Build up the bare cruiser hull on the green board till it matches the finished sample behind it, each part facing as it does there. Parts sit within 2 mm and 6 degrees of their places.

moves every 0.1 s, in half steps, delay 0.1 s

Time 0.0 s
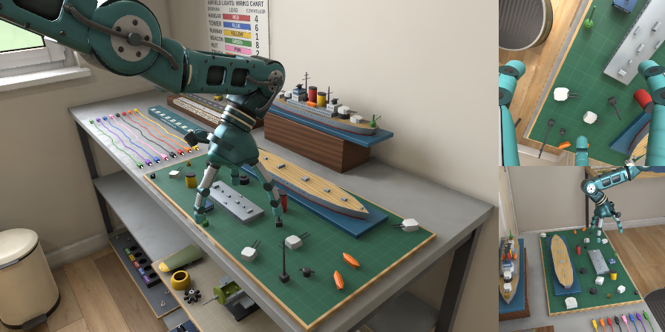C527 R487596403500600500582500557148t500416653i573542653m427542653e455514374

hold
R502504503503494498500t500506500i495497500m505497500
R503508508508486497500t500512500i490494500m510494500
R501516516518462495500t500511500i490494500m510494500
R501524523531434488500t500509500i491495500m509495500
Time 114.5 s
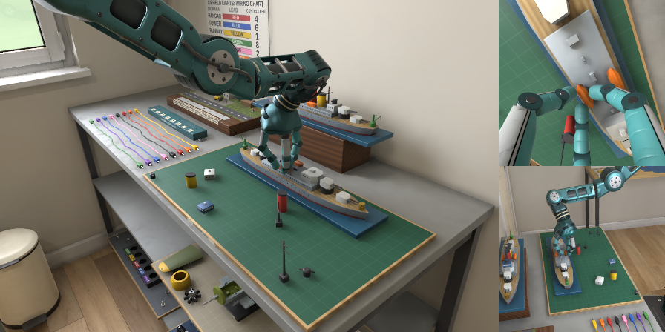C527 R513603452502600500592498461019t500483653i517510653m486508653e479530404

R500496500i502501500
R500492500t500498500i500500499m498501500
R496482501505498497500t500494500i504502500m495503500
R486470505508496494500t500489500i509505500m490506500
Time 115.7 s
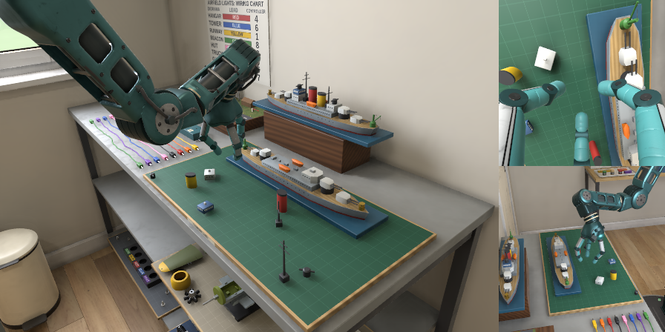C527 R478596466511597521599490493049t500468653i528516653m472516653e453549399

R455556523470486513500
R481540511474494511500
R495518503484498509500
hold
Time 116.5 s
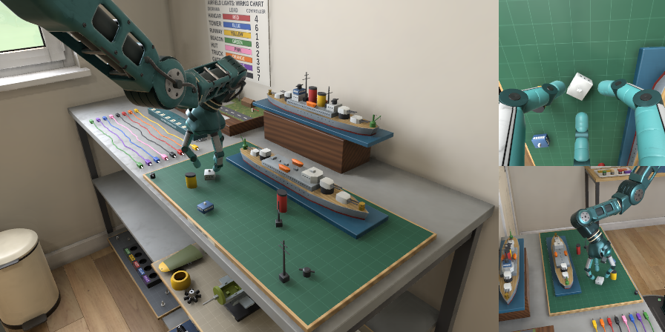C527 R466607470500600500600500506049t500468653i528516653m472516653e454539414

R502522499
R500526500500500500500t500503500i497498500m503498500
R500522500t500505500i495497500m505497500
R500514500t500505500
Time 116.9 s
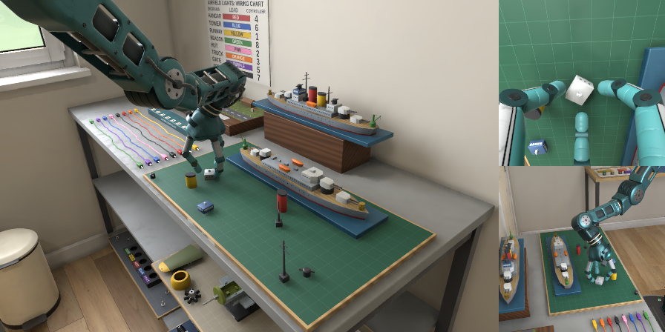C527 R467612470500600500600500506047t500468653i528516653m472516653e454538414

R500508500t500505500i495497500m505497500
R500504500t500505500i495497500m505497500
Rt500503500i498499500m505497500
Rt500503499i496497498m504497498
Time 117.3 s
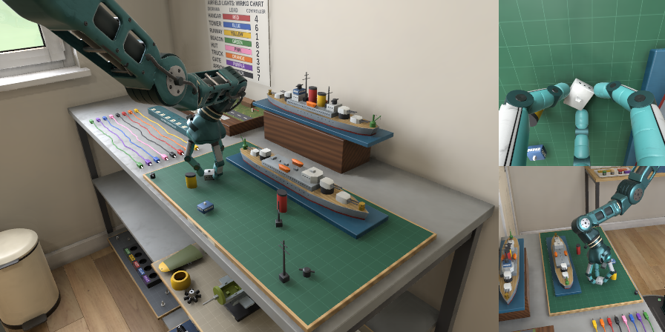C527 R467614470500600500600500506035t500474653i523513653m478513653e455538415

Rt500504498i494497497m505497497
hold
hold
Ri495497498
R502498499
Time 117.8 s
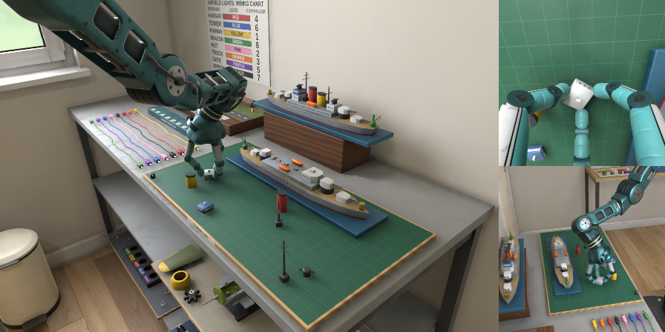C527 R467614470500600500600500506035t500474653i522513653m478513652e455538415

R505488497500504500500
R512478492500510500500
R526478482500524500500
R541484474500534500500
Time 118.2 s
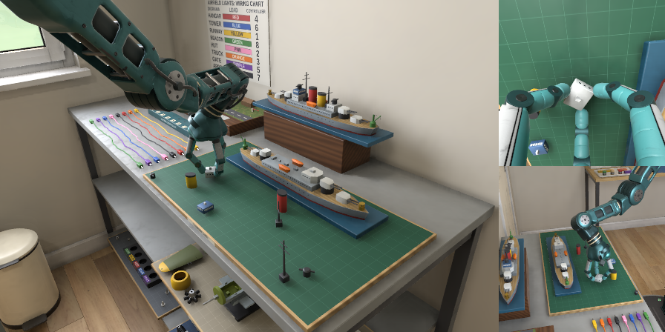C527 R468611469500600500600500501035t500474653i522513653m478513652e455539413

R536502478500530500500
R521516485500518500500
R508518494
R503514501
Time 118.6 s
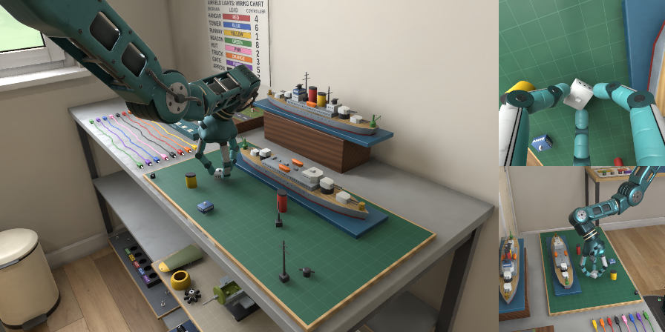C527 R475612465500600500598500482035t500474653i522513653m478513652e456543407

R499512503
R500508500
hold
hold
